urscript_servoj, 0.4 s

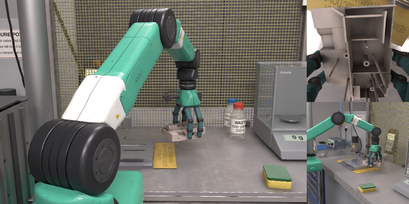R joints -68 51 64 0 64 -44, 294 568 89, 0 0 -100, -38 93 0, 92, tips 19 -56 147, 18 51 147, -18 52 147, -18 -55 147. Torso joints 830. Camera 207 -488 415, -3 98 -21, 100 3 -1
servoj([-1.1821, 0.8895, 1.1244, -0.0043, 1.1244, -0.7752])
rq_move(70)
set_thumb([0.019, -0.056, 0.147])
set_index([0.018, 0.051, 0.147])
set_middle([-0.018, 0.052, 0.147])
set_ring([-0.018, -0.055, 0.147])
set_torso([0.830])

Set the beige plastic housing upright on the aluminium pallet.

servoj([-1.1993, 0.8768, 1.1436, 0.0030, 1.1248, -0.7440])
rq_move(101)
set_thumb([0.019, -0.037, 0.147])
set_index([0.018, 0.022, 0.144])
set_middle([-0.018, 0.022, 0.144])
set_ring([-0.018, -0.020, 0.144])
